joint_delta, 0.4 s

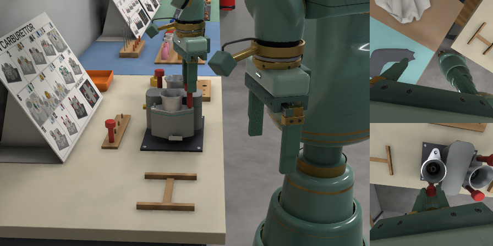R joints 110 16 -114 119 -108 78 -108, 342 -40 153, 0 0 -100, 8 -100 0, 23. L joints 12 102 -10 122 128 -97 60, 335 430 222, 0 0 -100, 0 -100 0, 110. Torso joints 380. Base. Camera 590 1008 529, -20 -89 -40, -98 22 -1

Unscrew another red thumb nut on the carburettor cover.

R534481469498539457050494 L503500497500500501499500
